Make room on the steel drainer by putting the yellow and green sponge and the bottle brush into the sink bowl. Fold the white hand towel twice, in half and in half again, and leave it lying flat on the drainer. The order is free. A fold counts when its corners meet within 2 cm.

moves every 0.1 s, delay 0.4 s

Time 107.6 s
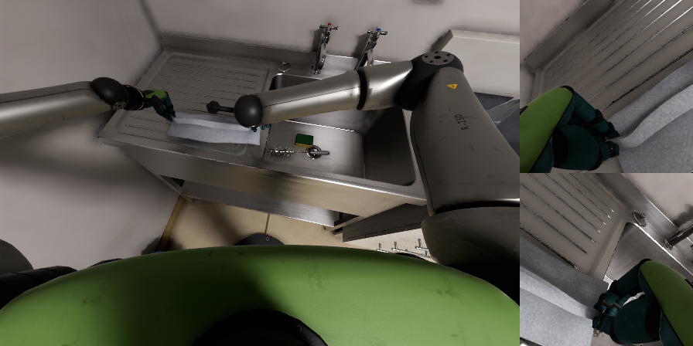C564 R493622355501600507515493599000t516539625i522554626m506554626r487547621l472549609e573554321 L415622366501600507485507401000t514461625i522447626m502448626r487453622l472451609e364546273

hold
R500500499t504538480i497479490 L499499499t505462480
R500499498t502527487i498487494m499495496r500505501l499505501 L499499498t504473487i498515493m502504496r500495501l499495501
R500499497t500504496i499503498m498507499r500511501l499512501 L499499498t502496497i500495500m501492499r500489500l498487501
R500499498t499488499i499517500m499513499r499520500l500518500 L500499498t501513499i500486499m501487499r499481500l499477500
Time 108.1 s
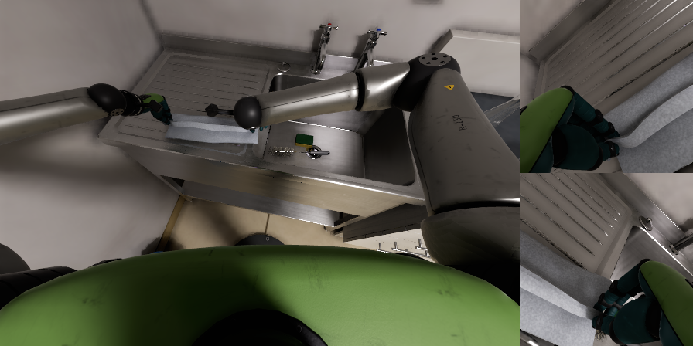C564 R492622354501600507514493599000t516539625i522554626m506554626r487547621l472549609e573554321 L414622365501600507486507401000t514461625i521447626m502448626r487453622l472451609e364546272

R500499498t499484499i499515499m500514500r500516500 L500498498t501517500i500483500m501485500r500485500l500483500
R500499498t499483501i499512500m500510501r501509499l501507499 L500498498t500517500i500487498m501488500r501491500l502492499
Rt500493501i500503500m500504501r501505500l501506499 Lt500507500i500495499m501495500r501495500l502497499
Lt500501500i500500499m500499500
Rt500502500i500498500 Li500502500
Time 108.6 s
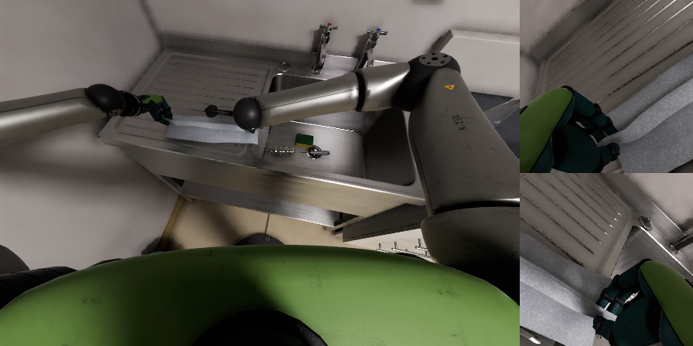C564 R492622353501600507513493599026t515527624i521569625m504568625r487566622l472567610e573554321 L414622364501600507486507401025t515473624i521432626m504433625r487434622l471430610e363546271

Ri500499500
hold
R503497499 L501500500500501500500t500504500i500495500m500496500r500495500l500496500
R512488498 L503498500500503500500t500506500i500494500m500494500r500494500l500494500
R522478498e523484495 L506494499500506500500t500505500
R530470497e532478491 L510491499500509500500
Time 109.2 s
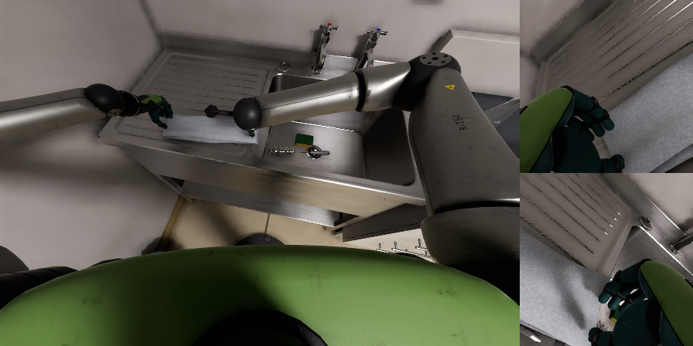C564 R492622353501600507514493599030t515524624i521570626m504570626r488570622l473572609e573554321 L414621364501600507486507401030t515476624i521431625m504430625r488431622l473428609e363546270

R537467495500499500500e540478486 L513488499500512500500
R542469494499498500500e546480481 L517486499499515501500
R546473493499496500500e551483474 L519484499499518501500
R549479492499494500500e554488467 L520485499499518500500
R551484491498493500500e554492461 L520488499500518500500
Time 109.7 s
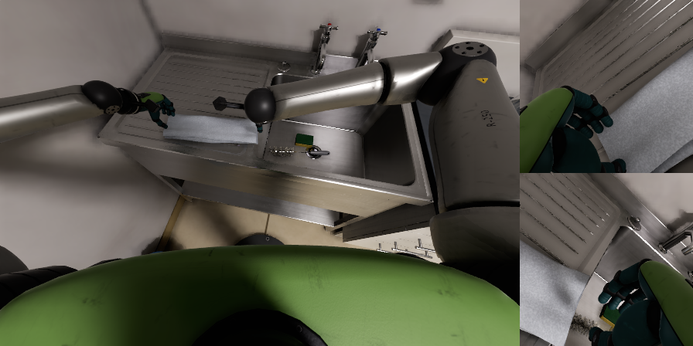C564 R503611351501600507513492599030t515525624i521570626m504570626r488570622l473572609e587546317 L417619363501600507475507403042t515482624i521425625m504425625r488425622l473422609e363544271

R551485491498492500500e552494456 L521491499500518501500
R552486490499492500500e550497450 L521494499499518501500
R552486490499492500500e545500446 L522498498499518500500
R551486491498492500500e539503444 L523501498499518500500
R551486491498492500500e533505443 L523503499499518501500
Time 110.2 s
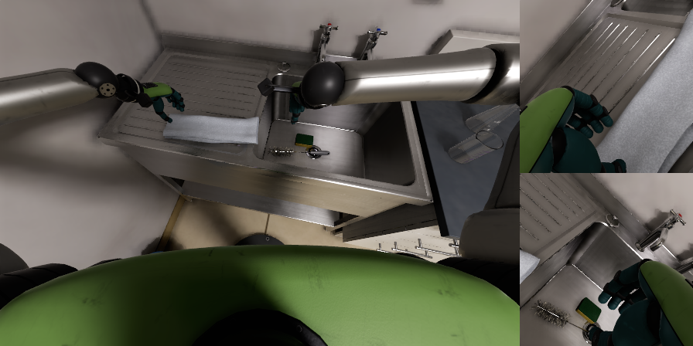C564 R530599347500600505503495600030t515525624i521570626m504570626r488570622l473572609e616540298 L428611363502600506445506417042t515482624i521425625m504424625r488425622l473422609e366541275

R551486491499492499500 L524504499500517501500
R552486491499492499500 L524504498500517500500
R552487491499492500500 L523504498499518500500
R552486491499492500500 L523504499499518501500e515504519
R550486491499493500500 L524503499499518501500
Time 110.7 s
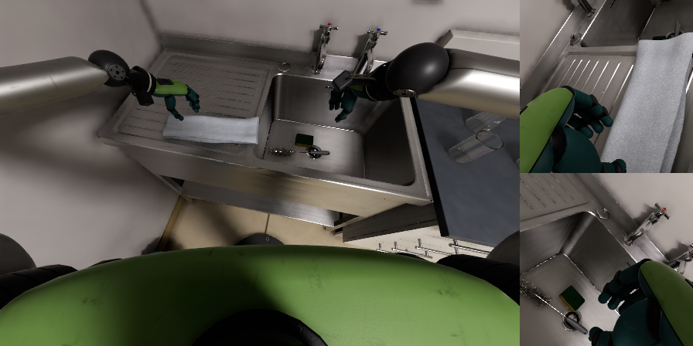C564 R558591342500600503488497599030t515525624i521570626m504570626r488570622l473572609e637542266 L440611362502600503420503440042t515482624i521425625m504424625r488425622l473422609e370543283

R544489492499493500500 L524503499500518500500
R537491493499494499500 L524505499500518500500
R526493496499496499500 L523506499499517501500
R516495498 L524509498499517501500
R507498499499499500500 L525517499500517501500e523510520
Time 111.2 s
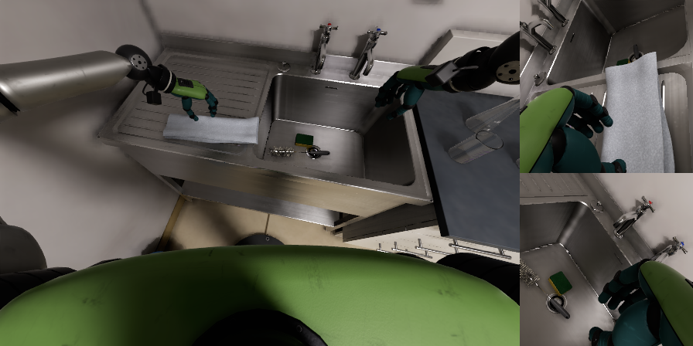C564 R586583337499600501474498596030t515525624i521570626m504570626r488570622l473572609e642548242 L454613361501600502404502471042t515482624i521425625m504424625r488425622l473422609e378547293

L522525499500515501500e523512518
L515526499499510500500e518515513
L508524499499506500500e511514507
L503519499e506510503
L501514500
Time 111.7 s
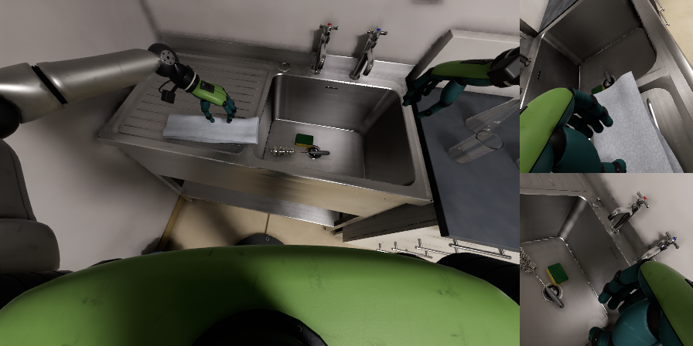C564 R597580335500600500468500595030t515525624i521570626m504570626r488570622l473572609e643549237 L467619360500600501400500504042t515482624i521425625m504424625r488425622l473422609e390552304

hold
Li500499501
hold
hold
L500504500t499500500m500500501
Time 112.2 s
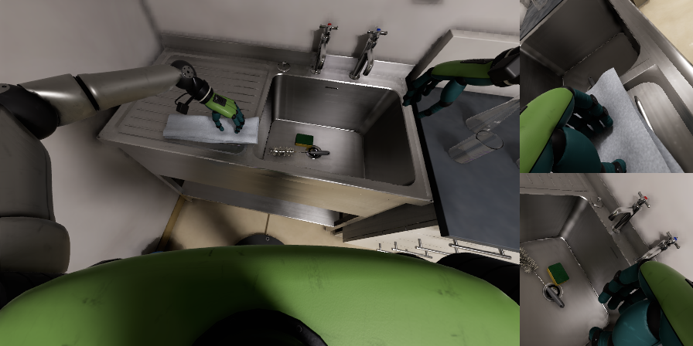C564 R596580335500600500468500595030t515525624i521570626m504570626r488570622l473572609e643549238 L471629360500600500401500512042t515482624i521425625m504425625r488425622l473422609e394557306

L502505500
L505505499
L507505499t499499500i500498500
L508505498m500498501
L508504498t500498500i500497500m500497501
L505500498
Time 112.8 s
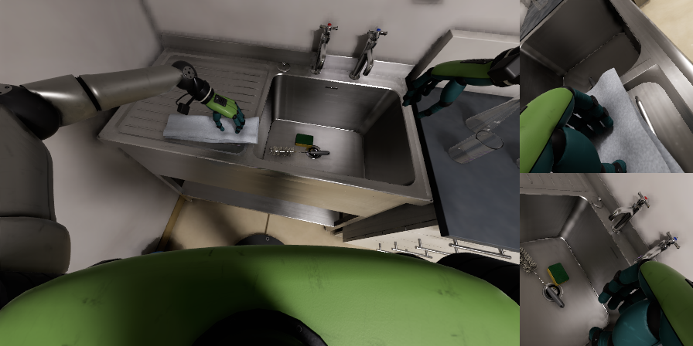C564 R596580335500600500468500595030t515525624i521570626m504570626r488570622l473572609e643549238 L472629360500600500401500512041t515483624i521426625m504426625r488425622l473422609e394557306

L503494499500500501500i500497501m500497501
L505484499501500504500t501498500m500497501
L510475499501500508500t501499500i500499500m500499500e510474508
L517474498501500513500t501500500i500501499m500501499
L523477498502500516500t500501500
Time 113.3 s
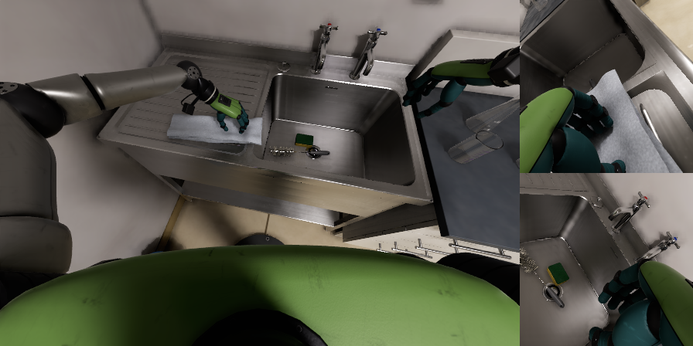C564 R596580335500600500468500595030t515525624i521570626m504570626r488570622l473572609e643549237 L475628359500600500401500512042t514482624i521424626m504424626r488425622l473422609e396557307

L527485498502500517500i500501500
L528492498502500518500
L529496498502500518500e550477515
L529496498502500517500
L530497497502500518500
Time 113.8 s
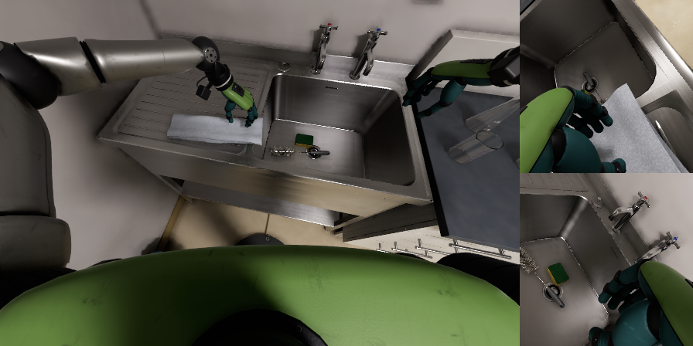C564 R596580335500600500468500595030t515525624i521570626m504570626r488570622l473572609e643549238 L484616358476597503404475511042t515481624i521424625m504424625r488425622l473422609e408542314

L529498497502500518500
L527501498502500516500
L523505498502500515500
L518511498502501513500e539514500
L513514498502501511500e528521500
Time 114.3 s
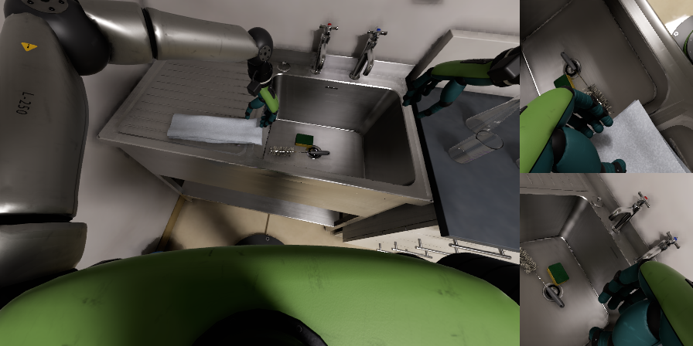C564 R596580335500600500468500595030t515525624i521570626m504570626r488570622l473572609e643549238 L499614357444583506418444510042t515482624i521425625m504424625r488425622l473422609e437533320

L508512499501500507500e518519500
L505508500500500504500e510512500
L502504500e505506500
hold
hold
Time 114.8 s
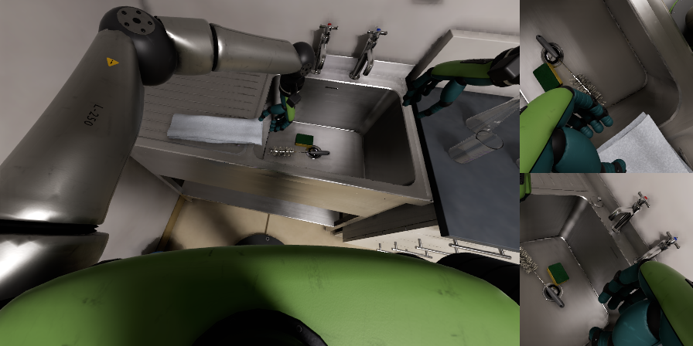C564 R596580335500600500468500595030t515525624i521570626m504570626r488570622l473572609e643549238 L507619356427568508432427508042t515482624i521425625m504424625r488425622l473422609e456541320

L497508501e495509501
L494516501e492519502
L491522502500499500500e489525502
L490524502e489529501
L489522502e488526500
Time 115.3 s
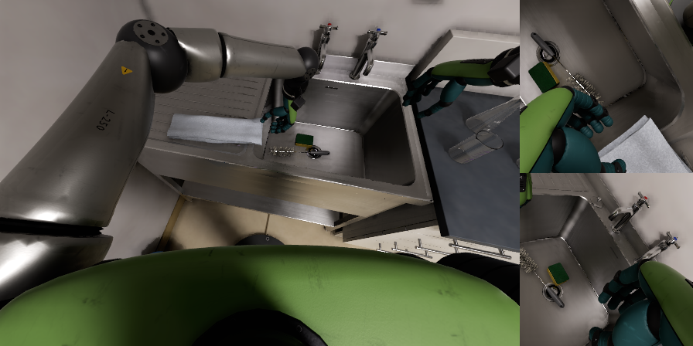C564 R596580335500600500468500595030t515525624i521570626m504570626r488570622l473572609e642549238 L507621356426567508433426508042t515482624i521425625m504424625r488425622l473422609e457544320

L489517501e489521500
L490508501e489513500
L491501501e490507500
hold
L498500500
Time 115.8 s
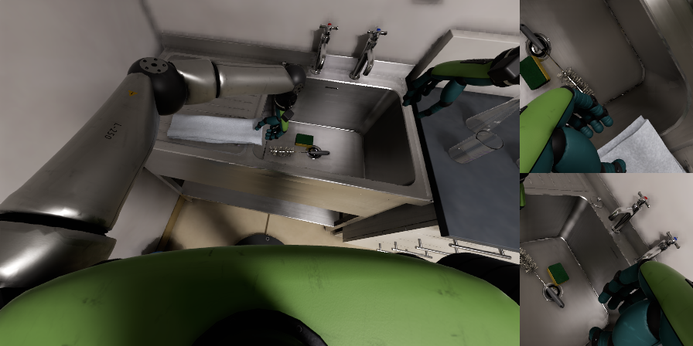C564 R596580335500600500468500595030t515525624i521570626m504570626r488570622l473572609e643549237 L502632357426567507433426507042t515482624i521425625m504424625r488425622l473422609e451558320

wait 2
L500499500t500497500i500503500m500502500r500504500l500502500
L500498500t500495500i500505500m500505500r500506500l500505500
L500498500t500495500i500505500r500506500
L499498500t500495500i500505500m500505500r500506500l500505500
L499498500t500496500i500505500m500505500r500506500l500505500
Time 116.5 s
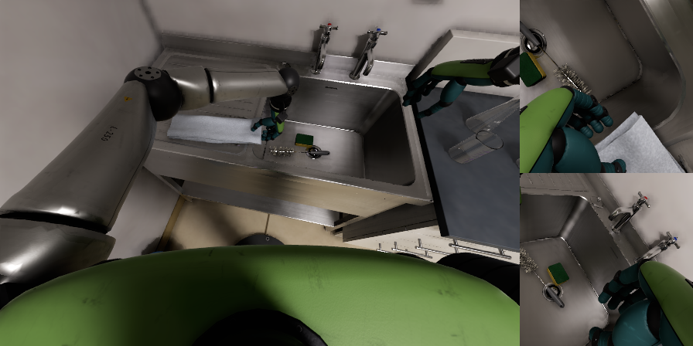C564 R596580335500600500468500595030t515525624i521570626m504570626r488570622l473572609e643549238 L499633357426567508433426507042t515482624i521425625m504424625r488425622l473422609e448559320

L500498500t500496500i500505500m500505500r500506500l500505500
L500498500t500495500i500506500m500505500r500506500l500505500
L500498500t500495500i500506500m500505500r500506499l500505500
L499498500t500495500i500506500m500505500r500506499l500505500
L499498500t500495500i500506500m500505500r500506500l500505500
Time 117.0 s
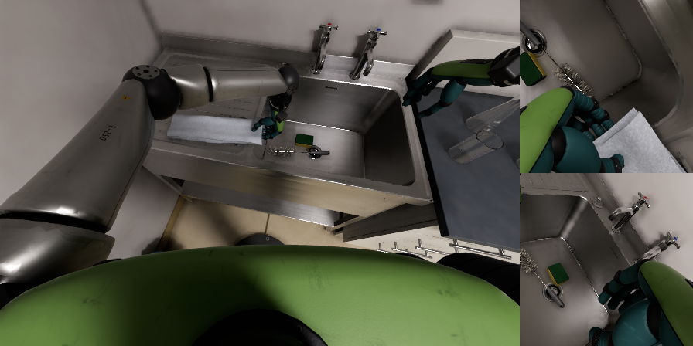C564 R596580335500600500468500595030t515525624i521570626m504570626r488570622l473572609e643549238 L499632357426567508433426507027t515475625i521433626m504432625r488435622l473430609e448559320

L499498501t500495500i500506500m500505500l500505500
Lt500494500i500506500m500505500r500505500l500505500
L500499500t500494500i500506500m500505500r500506500l500505500
Lt500493499i500507499m500500499r500506500l500505500
Lt500492499i500508498m500500499r500505500l500506500
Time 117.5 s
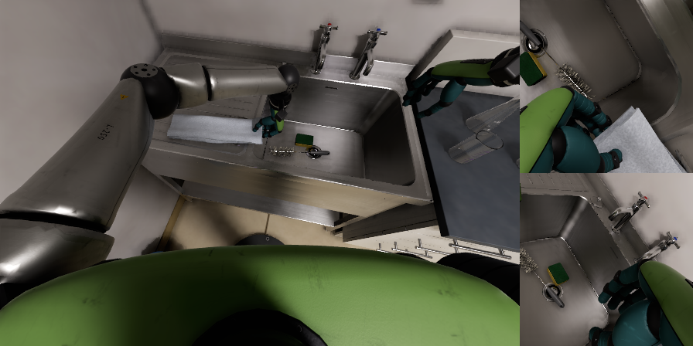C564 R596580335500600500468500595030t515525624i521570626m504570626r488570622l473572609e643549238 L499631357426567508433426507012t515468625i521442626m504440625r487444622l472438609e447558320

Lt500494499i500504499m500502500l500507500
Lt501487496i499507497m500505499
Ll501504500
Lt500487496
hold
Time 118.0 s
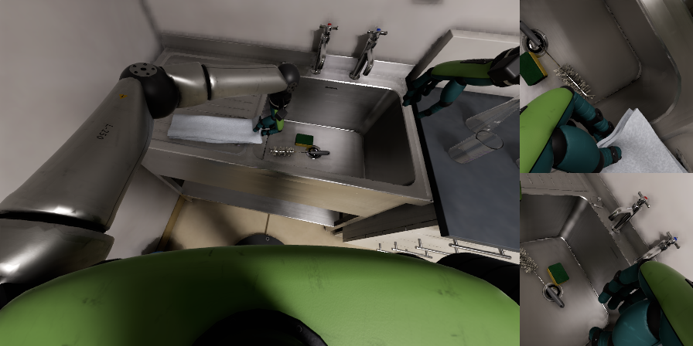C564 R596580335500600500468500595030t515525624i521570626m504570626r488570622l473572609e643549238 L499630357426567508433426507006t515466626i522447626m504442625r487452622l472448610e447558320

hold
L495492501500500497500
L489482501500500494500
L482473502499499490500i499508498
L477467502498500486500t501486496i499509497m500504499
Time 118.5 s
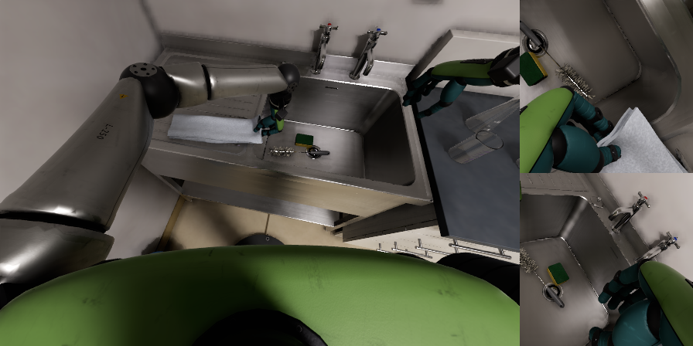C564 R596580335500600500468500595030t515525624i521570626m504570626r488570622l473572609e643549238 L499630357426567508433426507005t515464625i521447626m504443626r487453622l473452610e447558320

L470465503498500484500t501485495i499510497
L466467504498500483500t501484495e444490488
L465467505498499481500t501483494i500510496m501504498e445493484
L464469504497499481500t501481494i500511496m501505498e449498481
L461474504497500482500t501480494
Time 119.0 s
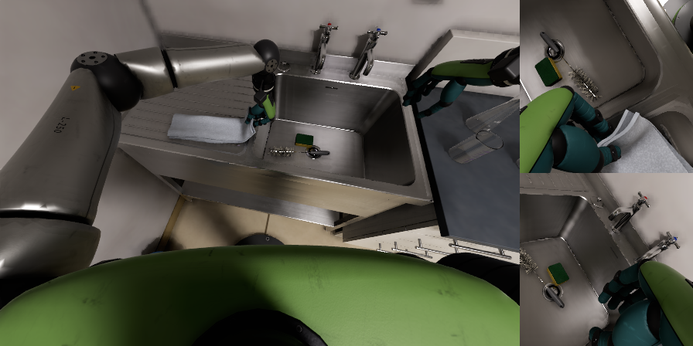C564 R596580335500600500468500595030t515525624i521570626m504570626r488570622l473572609e643549237 L487614359445583506417444509003t515465625i521447626m504445626r487453622l473452610e425552319

L459479504498500482500t501480493i498513496
L457487505498500482500t501479492i497514495m500506497
L454494506498500482500t501478491i497515494m500507496
L452499506498500482500t502476491m500508497e469513474
L452500505498500482500t502476491i499516494e474512476
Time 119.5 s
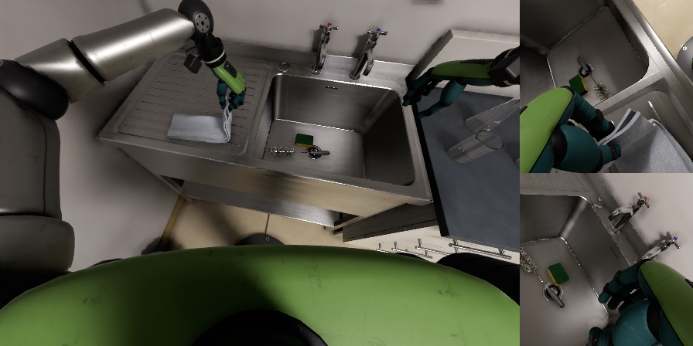C564 R596580335500600500468500595030t515525624i521570626m504570626r488570622l473572609e643549237 L467600361477597503403477510003t516463625i522447626m504444626r487453622l473452610e397552308

L453503505498500482500t503475490m501508496e480514479
L454509505497500483500t502479492i500515494m501507496e486515483
L456515505498500484500t503475490i500517494m501508496
L459520505498500486500t503477491i500516494
L466525503498500488500t502481493i500515495m500507497
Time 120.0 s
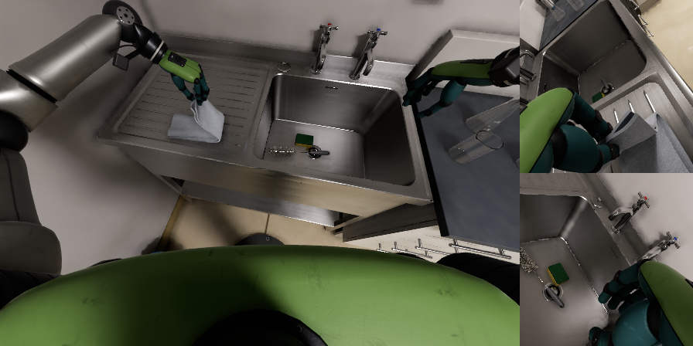C564 R596580335500600500468500595030t515525624i521570626m504570626r488570622l473572609e643549237 L444600364509600500401509511002t515462625i519447626m504444626r487453622l473452610e381560295

L474528503499500490500t502479492i500516494m500508496
L482528502500500494500t502480493i500515495m500508497
L488527501500500497500t502480493
L494521501
L497514500
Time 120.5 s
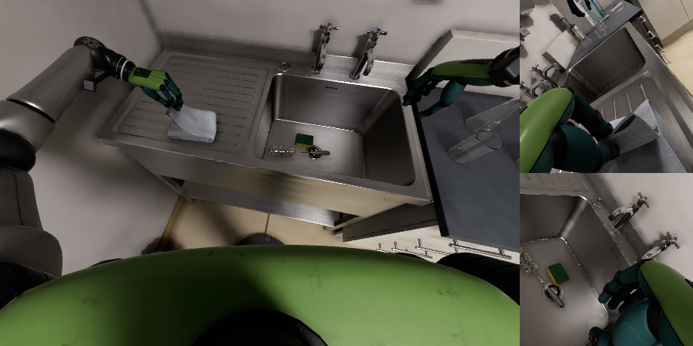C564 R596580335500600500468500595030t515525624i521570626m504570626r488570622l473572609e643549237 L424612366536593497407536510002t515462625i521447626m504443627r487453622l473452610e380569291

L499506500
hold
hold
L500500500
L500501500
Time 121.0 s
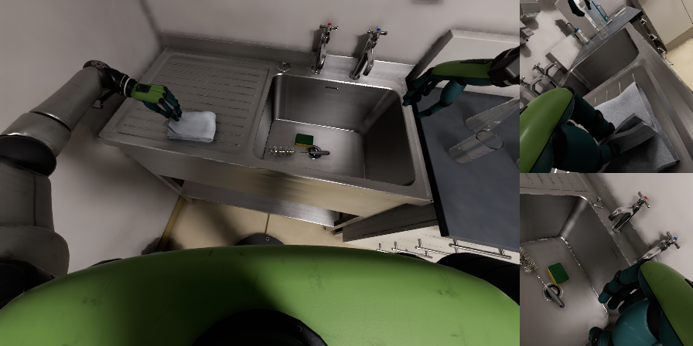C564 R596580335500600500468500595030t515525624i521570626m504570626r488570622l473572609e643549238 L421621366537593497408538510002t516463625i522447627m504444627r487453622l473452610e382574292

L499504501e502498502
L499507502e503499504
L500505502
hold
hold
hold
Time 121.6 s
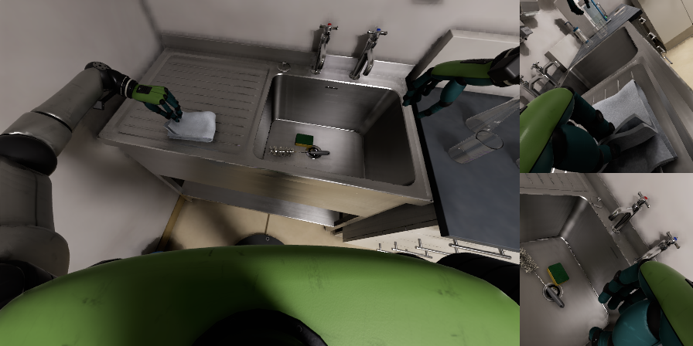C564 R596580335500600500468500595030t515525624i521570626m504570626r488570622l473572609e643549238 L421622366537593497408537510002t516463625i522447627m504444627r487453622l473452610e383573293

L500499500t501482494i498511496m500506497r500498500l499498500
L500498500t500494497i498501499m500499498r500492500l498490501
L500498500t500507499i499488500m500491498r499482500l498479501
L499498500t500512499i499491498m501489499r500485500l500479500
L498498500t500513500i500486498m501490500r501491499l502487499
L496498501t500508500i500492499m500495500r501493500l502496499
L492495501t500502500i500496500m500499500
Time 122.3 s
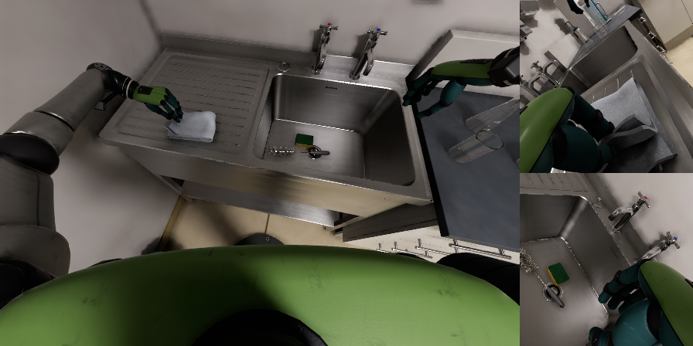C564 R596580335500600500468500595030t515525624i521570626m504570626r488570622l473572609e643549238 L421622367537593497408537510007t515463624i521443627m504441626r487444622l471441611e383573293

L489491501
L487484500500500503500
L489478499500500508500
L496474498501500512500
L504474496502500514500
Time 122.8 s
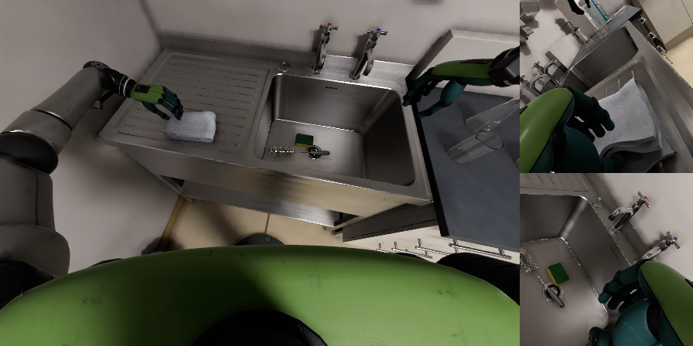C564 R596580335500600500468500595030t515525624i521570626m504570626r488570622l473572609e643549237 L418620367537593497408537510029t515475624i521431625m504431625r488431622l473429610e383572293

L507474495502500515500e489478493
L507476496501500514500
L506481497501500512500
L504486498501500509500
L502490498500500505500
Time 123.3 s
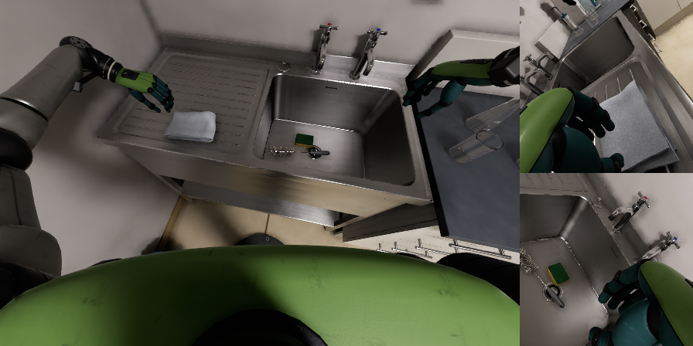C564 R596580335500600500468500595030t515525624i521570626m504570626r488570622l473572609e643549238 L416606366516599499402516510028t515475624i521432625m504432625r488431622l473429610e377562290

L501494499500500503500
L501498500
hold
hold
L498494495t500506500i500494500m500494500r500494500l500494500
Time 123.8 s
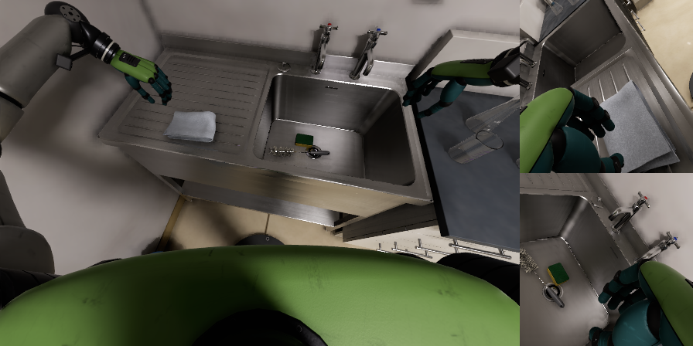C564 R596580335500600500468500595030t515525624i521570626m504570626r488570622l473572609e643549238 L417599365501600500401501510028t515475624i521432625m504432625r488431622l473429610e376557290

L496487488t500511500i500489500m500489500r500489500l500489500
L493478481t500516500i500484500m500484500r500487500l500485500
L491473477t500516500i500485500m500485500r500485500l501488499
L490472476m500490500
L491475478e488489482
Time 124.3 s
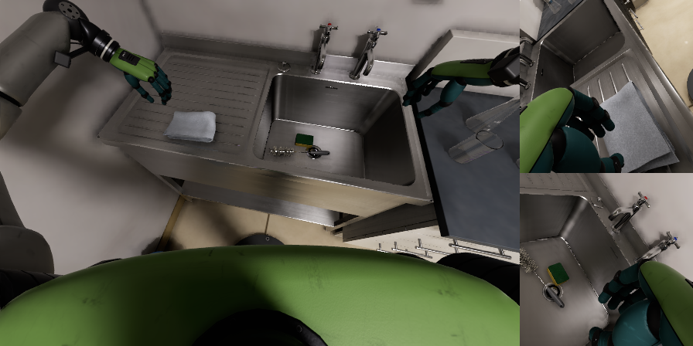C564 R596580335500600500468500595030t515525624i521570626m504570626r488570622l473572609e642549237 L416597363500600500401500510034t515478624i521428625m504428625r488427622l473425610e374556287

L494482484l500499500
L496488490
L498495496
Ll499498499
hold
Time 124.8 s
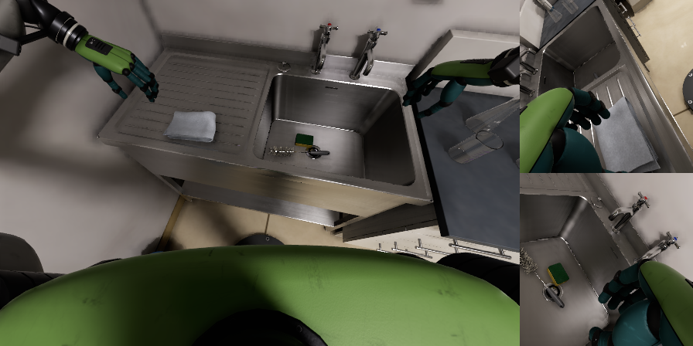C564 R596580335500600500468500595030t515525624i521570626m504570626r488570622l473572609e643549237 L412584351500600501401500510069t515495624i521411625m504411626r488411622l473411609e367551278

L500500500
Ll500499500
hold
hold
hold
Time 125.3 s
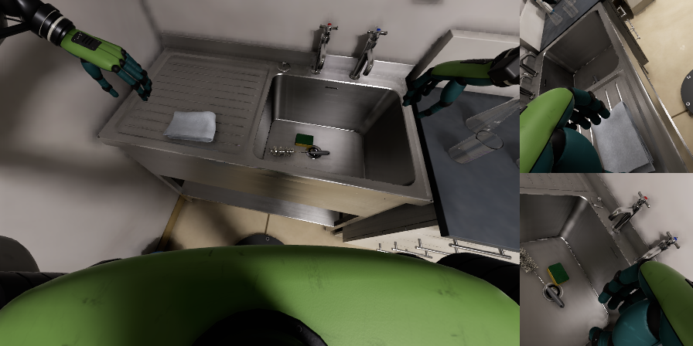C564 R596580335500600500468500595030t515525624i521570626m504570626r488570622l473572609e643549238 L411582349500600500401500510070t515496624i521411625m504411626r488410622l472409608e366551277

hold
hold
hold
hold
hold
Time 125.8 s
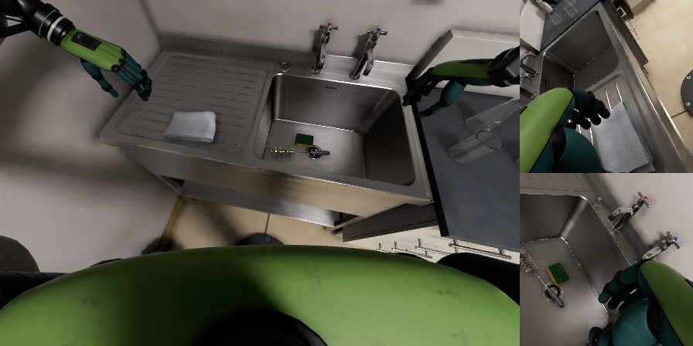C564 R596580335500600500468500595030t515525624i521570626m504570626r488570622l473572609e643549238 L411582349500600500401500510070t515496624i521411625m504411626r488410622l472408608e366551277

hold
hold
hold
hold
hold
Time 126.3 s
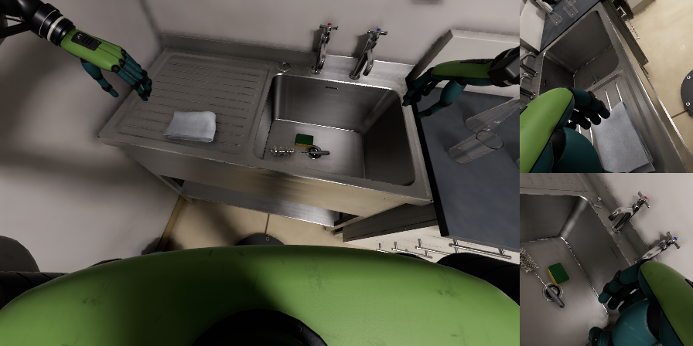C564 R596580335500600500468500595030t515525624i521570626m504570626r488570622l473572609e643549238 L411582349500600500401500510070t515496624i521411625m504411626r488410622l472408608e366551277

done
